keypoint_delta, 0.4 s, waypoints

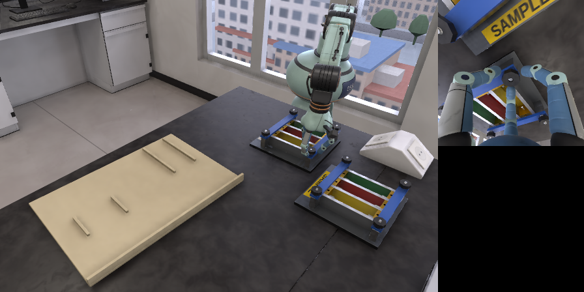R 303 650 898, 0 100 0, -98 0 22, 39, tips 0 -27 147, 24 14 146, -24 14 147. Base. Camera 733, 0 58 82, 100 0 0

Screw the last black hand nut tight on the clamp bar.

R500500500485500547515500453i500500501m500500500 B500500500
